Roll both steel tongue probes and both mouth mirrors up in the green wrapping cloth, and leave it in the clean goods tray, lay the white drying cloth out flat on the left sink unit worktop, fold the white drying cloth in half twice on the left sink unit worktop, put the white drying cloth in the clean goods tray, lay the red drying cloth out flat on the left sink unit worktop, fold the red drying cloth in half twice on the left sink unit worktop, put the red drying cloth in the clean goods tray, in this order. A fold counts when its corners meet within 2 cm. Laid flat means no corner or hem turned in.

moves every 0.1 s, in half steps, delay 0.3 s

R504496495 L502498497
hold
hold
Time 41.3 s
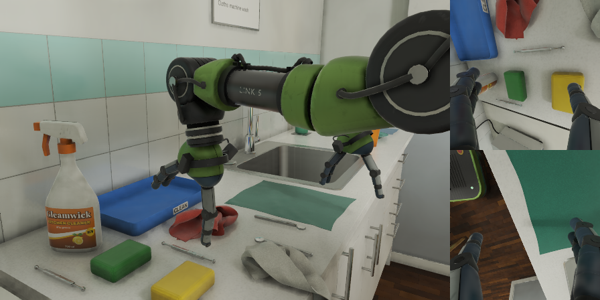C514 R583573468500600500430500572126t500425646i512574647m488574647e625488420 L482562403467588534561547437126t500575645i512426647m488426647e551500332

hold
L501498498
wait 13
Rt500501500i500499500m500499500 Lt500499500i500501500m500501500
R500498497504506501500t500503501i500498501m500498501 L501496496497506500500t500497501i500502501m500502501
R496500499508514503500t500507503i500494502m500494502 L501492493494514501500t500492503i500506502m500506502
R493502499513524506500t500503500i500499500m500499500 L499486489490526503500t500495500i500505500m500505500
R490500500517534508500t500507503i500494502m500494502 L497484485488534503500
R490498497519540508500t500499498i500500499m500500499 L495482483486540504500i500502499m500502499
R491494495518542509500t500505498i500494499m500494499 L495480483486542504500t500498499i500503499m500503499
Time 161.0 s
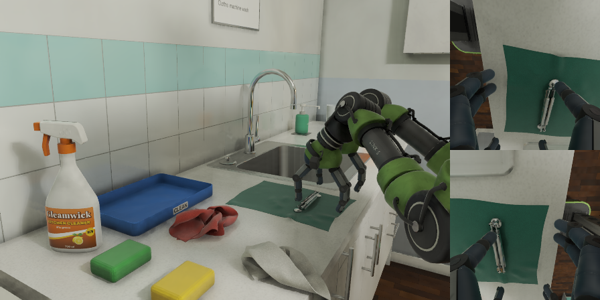C514 R582580489500600500588500453080t500451646i512548647m488548647e650559422 L560581458500600500417500556083t500551646i512450647m488452647e583553367

R499532492t500512500i500488500m500488500 L501530498t500489500i500512500m500512500
R499530494t500504500i500496500m500497500 L501528498t500488500i500512500m500511500
R501524496t500504499i500497499m500496499 L501524498t500493500i500505500m500505500
R500514497t500504500i500497500m500496500 Lt500494500i500505500m500504500
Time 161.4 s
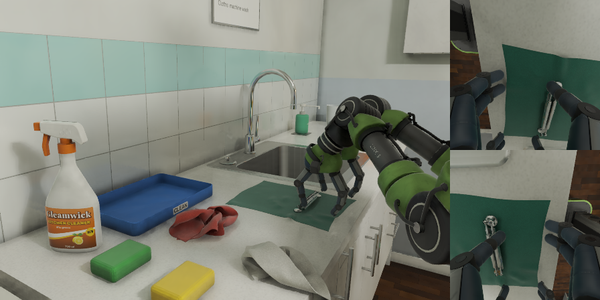C514 R581584487500600500588500452052t500465646i512534647m488534647e652559420 L561584458500600499417500556056t500538646i512464647m488466647e583554366

Ri500495500m500495500 L500508497t500497499
Rm500496500 Lt500494498i500505499m500505499
Rt500502500i500499500m500499500 Lt500497500i500501500m500501500
Rt500506498i500496499m500496499 Lt500499500i500501500
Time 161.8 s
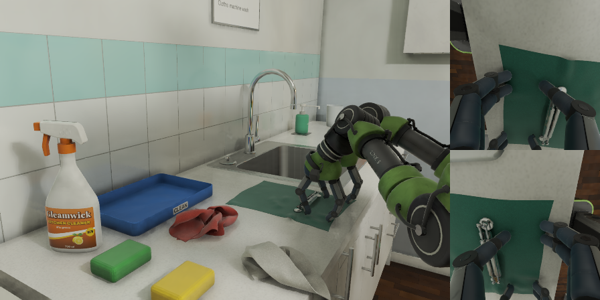C514 R581588487500600500588500452040t500471645i512529646m488529646e653559419 L561588458500600499417500556038t500529646i512473647m488474647e583554365

Rt500501500i500499500m500499500
Rm500499500
R500502497502502501500 L502500497501500498500
R500506497 L502504497
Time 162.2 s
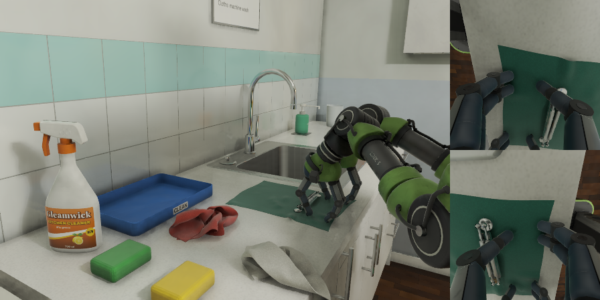C514 R581588487500600500588500452033t500476645i512525646m488525646e653559419 L561588458500600500417500556033t500525645i512475647m488476646e583554365

R501508496t500499500
R501506496
hold
hold
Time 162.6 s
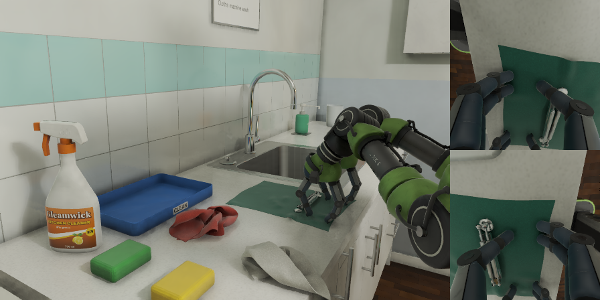C514 R581589487500600500587500451034t500475646i512525646m488525646e654559419 L561589458500600500417500556033t500526645i512475647m488476647e583554365

R501502498 L500502497
hold
Rm500501501 Lm500499500
Ri500500501
Li500499500
hold
Rt500503500i500497500m500498500 Lt500498500i500502500m500502500
R498502499499500502500t500504499i500497499 L498500499502500501500t500495499i500504499m500504499
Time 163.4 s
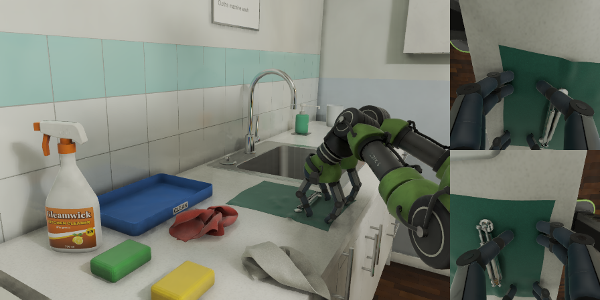C514 R581589487500600500587500451034t500474645i512525647m488525646e654559419 L561589458500600500417500556033t500526645i512475646m488475646e583554365

R496502499t500503500i500497500m500497500 L496502502t500488497i500510498m500509498
R494502501499498502500i500499500m500499500 L495500503t500480492i500516495m500516495
R493502502t500508498i500494499m500494499 L495500503t500479491i500518494m500517494
R493502502t500517493i500487496m500487496 L493500502t500483493i500515495m500515495
R493502502t500519492i500485495m500485495 L493500502t500493498i500508498m500508498
R493502502t500498502i500501501m500500501 L493500502t500513509i500492506m500492506
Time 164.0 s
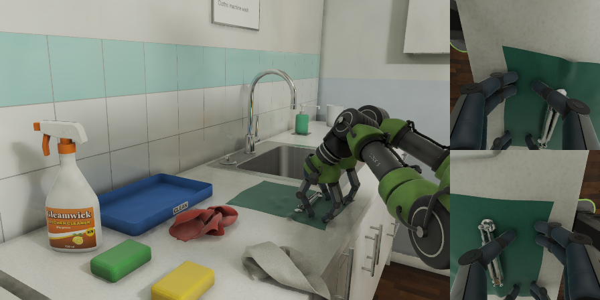C514 R580589487500600500587500451028t500477645i512522646m488523646e653559420 L560589458500600500417500556008t500511641i512486643m488486644e583554365

R493500502t500494505i500502503m500502503 L493498502t500510507i500493505m500493505
R493500502t500493506i500503504m500503504 L493498502t500501502i500500501m500500501
R494502501t500500502m500499502 L493498502t500500502i500501502m500501502
R494504501t500503501i500498501m500497501 L493500502
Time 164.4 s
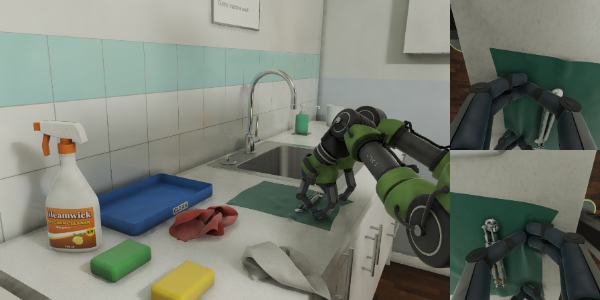C514 R579589488499600499588500452006t500490642i512513644m488513644e652559421 L559589459500600500417500556000t500507641i512491644m488491644e583554366

R493506502t500504501i500496501m500496501 L493502502t500501503i500501502m500501502
R494504501t500504501m500496501 Lt500498502i500503501m500504501
Rt500504500i500496500m500496500 L497504500t500496500i500504500m500505500
Rt500505500i500495500m500495500 Lt500496500i500505500m500505500
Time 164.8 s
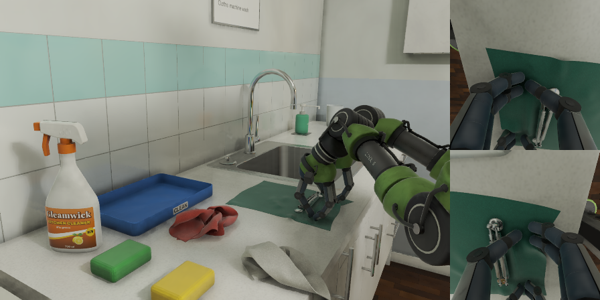C514 R578589488499600500588500452007t500488645i512513646m488512646e651559422 L558589460500600501417500556002t500510645i512491646m488491646e582553366

R501504498t500505500i500495500m500495500 Lt500495500i500505500m500505500
Rt500505500 Li500505500m500505500
R502504497t500506500i500495500m500495500 L502504497i500503500m500503500
Ri500495500m500494499 Lt500489495i500509496m500509496
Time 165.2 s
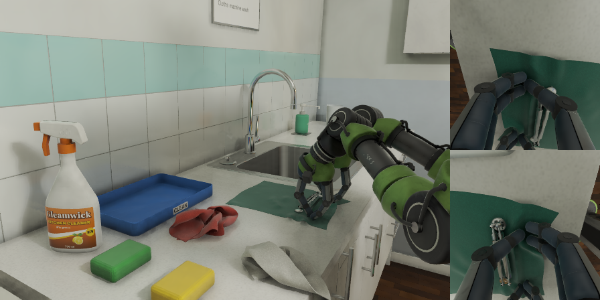C514 R577589489499600500588501452000t500492646i512508646m488508647e651559422 L557589460500600501417499556000t500506645i512495647m488495647e582553367

Rt500503499i500495500m500498499 Lt500480489i500516492m500517492
Rt500512494i500493497m500491496 Lt500475484i500520488m500521488
Rt500521488i500486492m500483492 Li500519489
Rt500527483i500481489m500478489 Lt500479486i500518490
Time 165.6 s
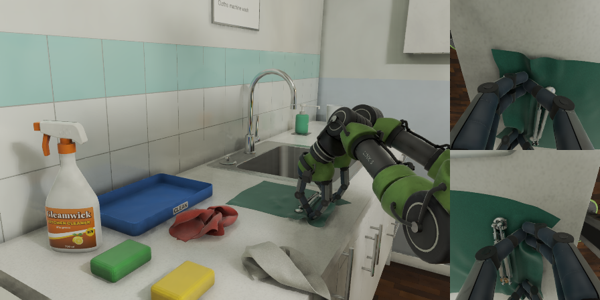C514 R577588489499600500588501452000t500494647i512504647m488507648e651559422 L557589460500600501417499556000t500504646i512497647m488497647e582553367

Lt500480487m500518490
Rt500524485i500484491
hold
hold
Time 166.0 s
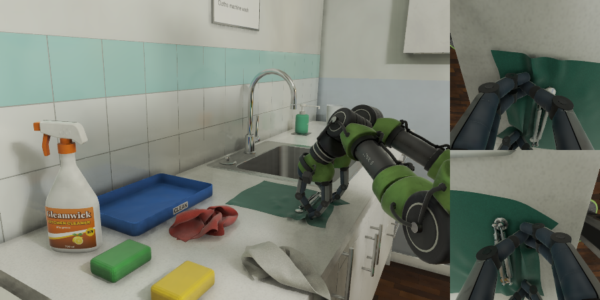C514 R577589489499600500588501452000t500497645i512501646m488505646e651559422 L557589460500600501417500556000t500501643i512499646m488499646e582553367

hold
hold
hold
hold
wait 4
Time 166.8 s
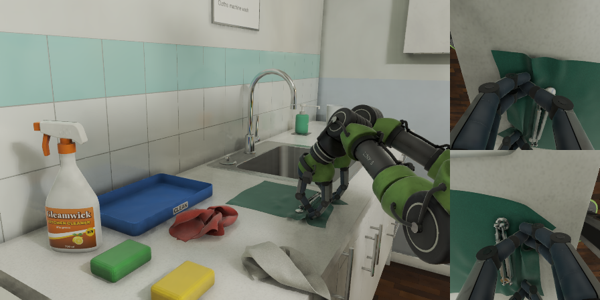C514 R577589489499600500588501452000t500497645i512500646m488505646e651559422 L557589460500600501417500556000t500500643i512499646m488500646e582553367

hold
hold
hold
hold
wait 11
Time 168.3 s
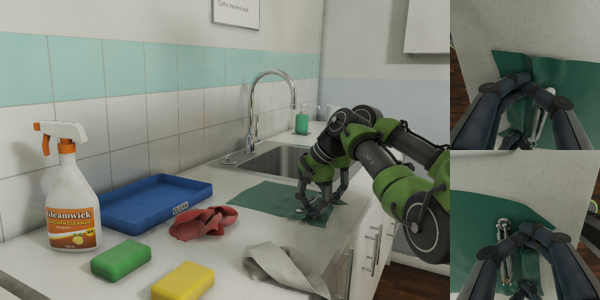C514 R577589489499600500588501452000t500497645i512500646m488505646e651559422 L557589460500600501417500556000t500500643i512499646m488500646e582553367

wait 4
R501498498 L500496497
R501492498 L498488499
R500486500 L497482500
R497478500 L497476500
R497472500 L497472500
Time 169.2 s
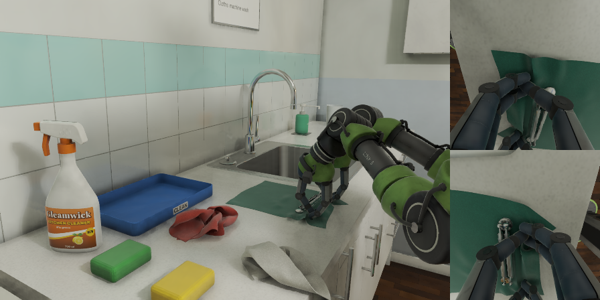C514 R577588489499600500588500452000t500497645i512500646m488504646e651559422 L557589460500600501417500556000t500500643i512499646m488499646e582553367

R497470500 L497470500
R498478499 L497478500
Lt500504502i500498501m500497501
hold
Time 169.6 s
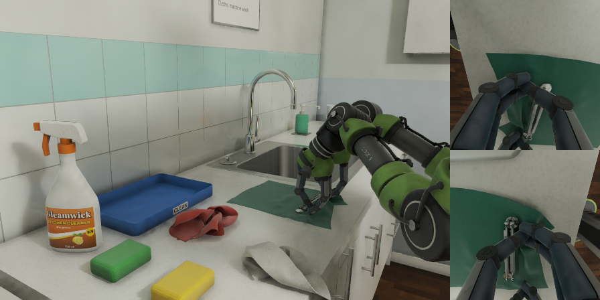C514 R576585489499600500588500452000t500497645i512500646m488504646e649559423 L557585461500600501417500556000t500500643i512499646m488499646e582553368

Lm500498500
Lt500499499i500501499m500501499
Lt500497499i500502499m500502499
Lt500495498i500505498m500504498
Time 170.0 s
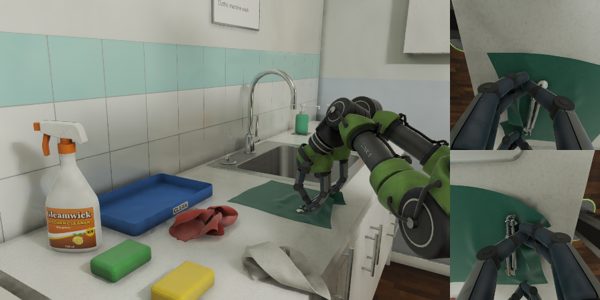C514 R576583489499600499588500452000t500497645i512500646m488504646e649559424 L556583461500600501417500556000t500504645i512497647m488497647e582552369

Lt500492496i500507497m500507497
Lt500495498i500505498m500505498
Lt500497498i500503498m500503498
Lm500503498
hold
Lt500489494i500510495m500509495
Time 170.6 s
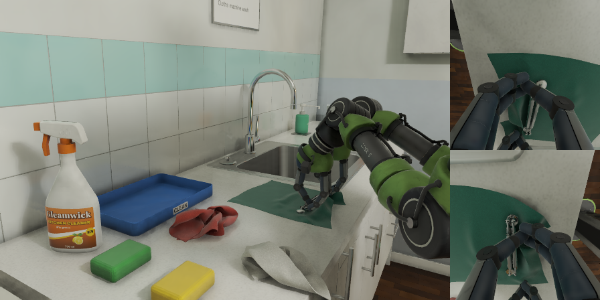C514 R576583489499600499588500452000t500497645i512500646m488504646e649559424 L556583461500600501417500556000t500502644i512497646m488497646e582552369

Lt500486492i500512494m500512494
Lt500485491i500513493m500513493
hold
Lt500485491i500513493m500513493
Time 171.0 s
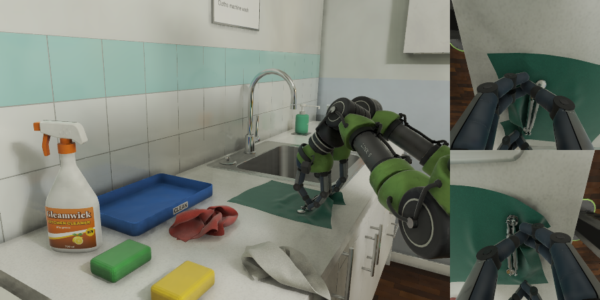C514 R576583489499600499588500452000t500497645i512500646m488504646e649559424 L556583461500600501417500556000t500501643i512498646m488498645e582552369

Lt500484490i500515492m500515492
Lt500483490
hold
Lt500484491i500514493m500514493
Lt500485491i500513493m500513493
Lt500486492i500513494m500512494
Lt500487493i500512494
hold
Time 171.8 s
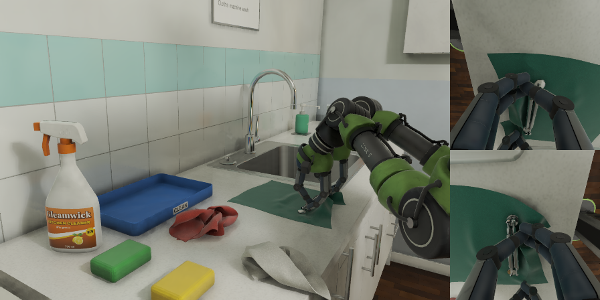C514 R576583489499600499588500452000t500497645i512500646m488504646e649559424 L556583461500600501417500556000t500500643i512499645m488499645e582552369

Lt500488494i500511495m500511495
Lt500489494i500510495m500510495
Lt500490495i500509496m500509496
Lt500492496i500507496m500507496
hold
Lt500493497i500507497m500507497
Lt500490495i500509496m500509496
hold
Lt500494497i500507497m500506497
Li500506497
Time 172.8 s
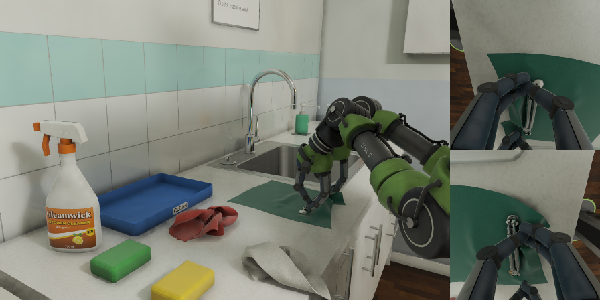C514 R576583489499600499588500452000t500497645i512500646m488504646e649559424 L556583461500600501417500556000t500501643i512498646m488498646e582552369

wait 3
Li500507497m500507497
Lt500493497
hold
Lt500494497i500506497m500506497
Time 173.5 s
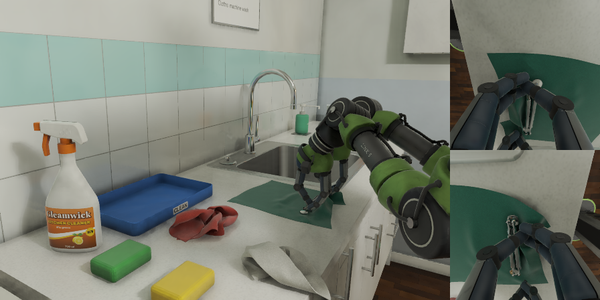C514 R576583489499600499588500452000t500497645i512500646m488504646e649559424 L556583461500600501417500556000t500501644i512498646m488498646e582552369

Lt500496498i500504498m500504498
Lt500497498
Lt500496498i500505498
Lt500494497i500506497m500506497
Lt500492496i500508496m500507496
Li500507496
Lt500492496i500508496m500507496
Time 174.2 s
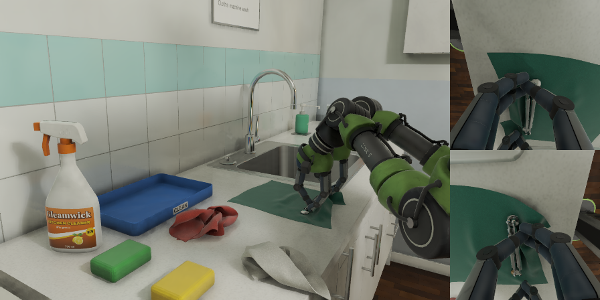C514 R576583489499600499588500452000t500497645i512500646m488504646e649559424 L556583461500600501417500556000t500502644i512498646m488498646e582552369

Lt500490495i500509496m500509496
Lt500489494i500509495
Lt500492495i500508496m500508496
R504502495 L504500495t500494497i500506497m500506497
R508506493 L507502495t500493497i500507497m500507497
R513510490 L511504493t500497498i500503498m500503498
R518514486 L513506493t500503501i500498500m500498500
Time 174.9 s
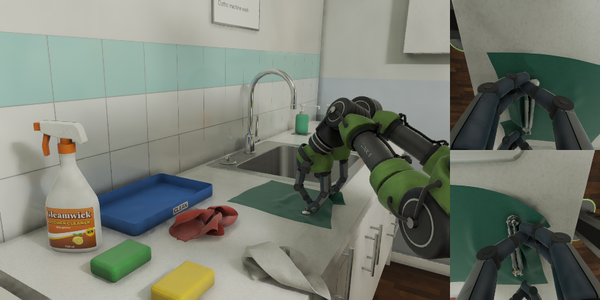C514 R576583489499600499588500452000t500497645i512500646m488504646e649559424 L556583461500600501417500556000t500501643i512498646m488498646e582552369

R518514486t500515490i500491494m500488493 L516508492t500513502i500489501m500489501
R514510488t500504497i500499499m500495498 L516508492t500508502i500494501m500494501
Rt500487500i500513501m500510500 L515508494t500512502i500489501m500489501
Rt500483501i500516501m500515501 L512506494i500494500
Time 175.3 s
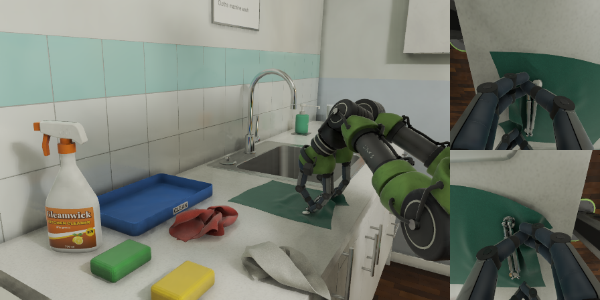C514 R578586488499600499588500452000t500497645i512501646m488504646e651559421 L558585460500600500417500556000t500503644i512496646m488496646e582553368

R502500497 Lt500505500m500495500
R502498497t500492501m500508501
hold
Ri500502500
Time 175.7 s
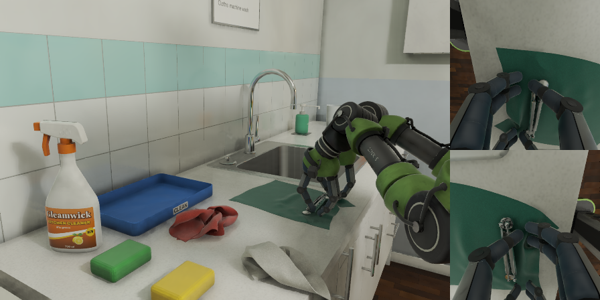C514 R579586487499600500588500452014t500483645i512514646m488515647e652559420 L560586460500600501417500556011t500515645i512486646m488486647e583553367

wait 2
R504496498t500502499i500499500m500498499 L498500493t500498500i500501500m500502500
R510494500t500507498i500495499m500494498 L494500488t500494498i500504499m500505499
R513494503501502498500t500505500i500495500m500494500 L491500480t500499500i500501500m500501500
R516498502 L489500476t500492497i500506498m500506498
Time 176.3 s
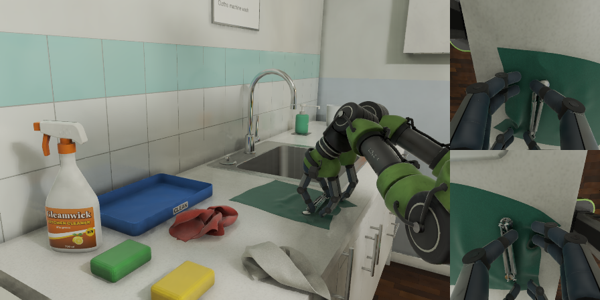C514 R580586487499600499588500452020t500481646i512518646m488518647e652559420 L560586460500600501417500556013t500516645i512486646m488485647e583553366

R513504503t500502501i500496501m500497501 L491504480t500500501i500501500m500501500
R512512501t500504499i500497499m500497499 L494510485t500497499i500503499m500503499
R510514500t500502500i500498500m500499500 L496512492t500503502i500499501m500499501
R508512499 L499512494t500498500i500502500m500502500
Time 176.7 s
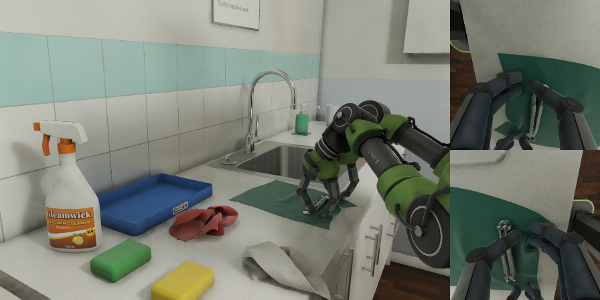C514 R582586488500600500587500451010t500486645i512513646m488512647e653559419 L559586457500600501417500556004t500510644i512489646m488489646e583554364

Lt500502501i500499501m500499501
hold
R501500498 L501500498
hold
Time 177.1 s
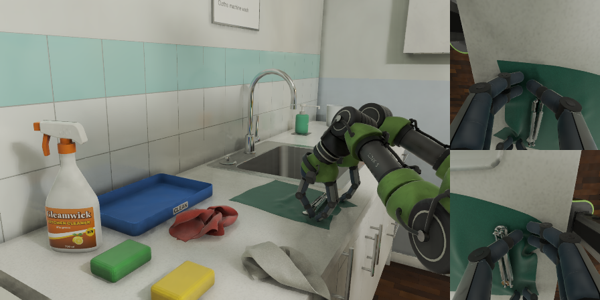C514 R583588488500600500587500451006t500488645i512511646m488511647e654558418 L558588456500600500417500556003t500510645i512490646m488490646e583555363

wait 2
R501500498
R501502498502498501500 L501502498498500499500
hold
L500500500
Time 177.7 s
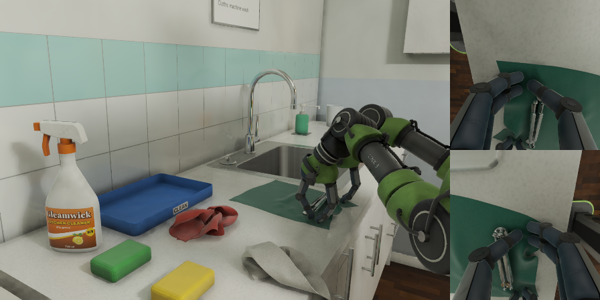C514 R583588488500600500587500451006t500488645i512511646m488511647e654558418 L558588456500600501417500556005t500512645i512489646m488490646e583555363

hold
L500498497
hold
hold
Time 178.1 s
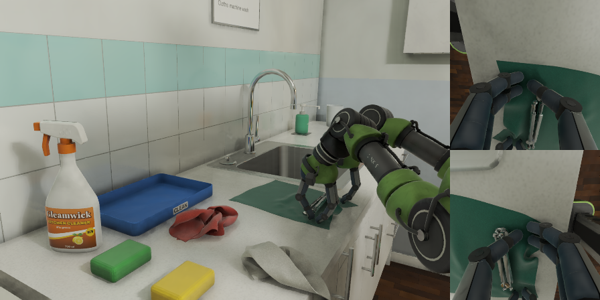C514 R583589488500600500588501452006t500488645i512511646m488511647e654558418 L558589456500600500417501556005t500512645i512489646m488490646e583554363

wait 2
R504500498 L505498497
R510500497498500499500 L511500493500500503500
R515500497 L517500488
R521500496 L521500483
R525500497 L525498481
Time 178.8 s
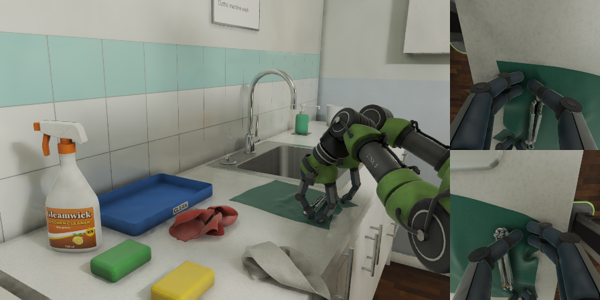C514 R583589488500600500588501452006t500488645i512511646m488511647e654558418 L558589456500600500417501556005t500512645i512489646m488490646e583555363

R528500497i500500501 L528498481
R529500495m500501500 L529500480
R529500495 L529500480
R529500495 L529500480
